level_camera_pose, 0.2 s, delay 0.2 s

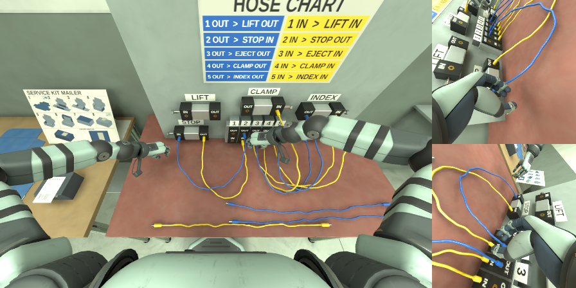R 176 559 386, 14 95 29, -96 5 28, 21, tips 13 23 104, 20 56 106, 5 56 105, -8 34 55. L -250 622 380, -9 96 26, -86 6 -50, 21, tips 13 -22 104, 20 -56 105, 5 -56 106, -8 -34 55. Base. Head 0 54. Camera 1547, 0 81 58, 100 0 0
R544640347514595529404505528021t500500500i500500500m500500500r500500500 L438655345491596526414506450021t500500500i500500500m500500500r500500500 B500500500 E500500

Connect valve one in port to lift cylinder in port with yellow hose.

R547637339515596524412502548021 L432656338489597520432507427021r500501500
